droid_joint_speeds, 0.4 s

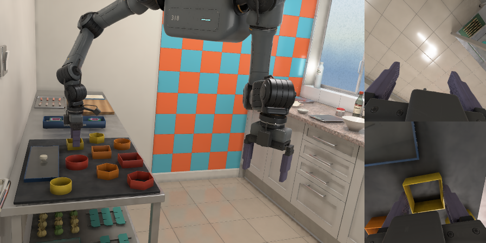R joints 15 68 -64 97 -44 -26 131, 265 -417 39, 0 0 -100, -49 -87 0, 63. L joints -16 -4 29 123 14 -107 -43, 274 421 190, 0 0 -100, 0 -100 0, 94. Torso joints 667. Base. Camera 1080 726 524, -78 -57 -26, -61 79 9

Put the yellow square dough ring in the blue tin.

[0.02, 0.20, 0.07, 0.27, -0.14, 0.01, 0.16, 0.36, 0.00, 0.00, 0.00, 0.00, 0.00, 0.00, 0.00, 0.00, 0.000, 0.000, 0.000, 0.000]
